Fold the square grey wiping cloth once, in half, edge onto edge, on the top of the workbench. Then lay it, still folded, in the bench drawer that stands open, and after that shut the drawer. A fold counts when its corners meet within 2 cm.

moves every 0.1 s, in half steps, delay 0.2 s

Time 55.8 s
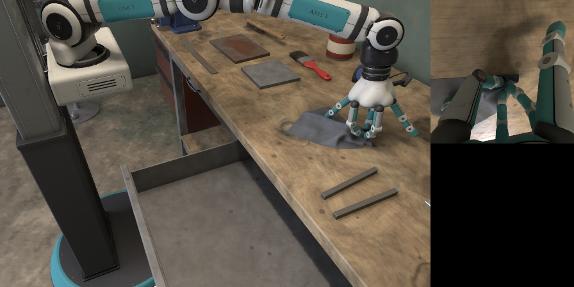C540 R594635417506599487443493418003t500492640i603467638m506508641r494508641l395466636e492557448

Rm497497499l506502504
Ri501499499r503497499
Rt500503498i501500499l505502503
R495498503t500504498m497496498l505502503
Rr503496498
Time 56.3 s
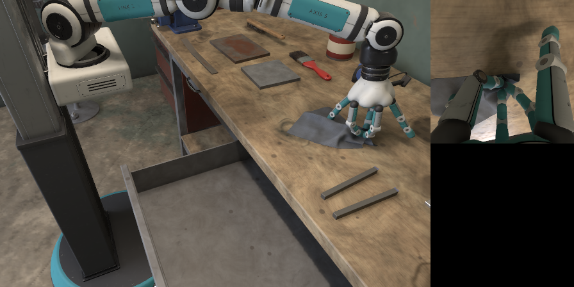C540 R593635417506599487443493418002t500491640i598468641m506508642r494507642l403468641e492556448

Rt500505498i503499498l504501502
Rm497496497r504496497
hold
Rt500506497m496495497l504501502
R498498500
Rr504495497
Rm496494496
hold
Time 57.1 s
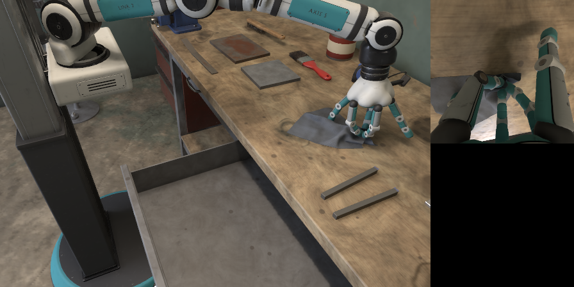C540 R593635418506599488443493418002t500492642i598468642m506508643r494507643l407470643e491556448

Rt500506496
R499490502r505495496
R499476506
R500464510497504495500l503501501
R499460513495510487500
R497462515495514481500
R496466515494516477500
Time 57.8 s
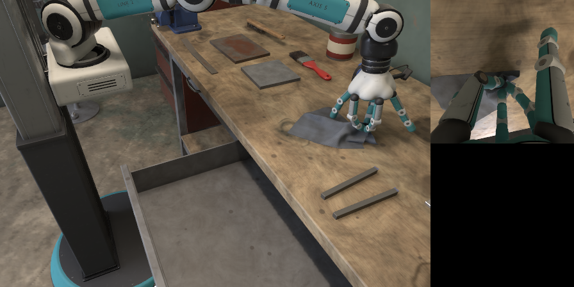C540 R594630419510598485440494420002t500492642i598468642m506508643r494507643l411471645e490548450

R497476511495514481500
R498486507
hold
R498498500
hold
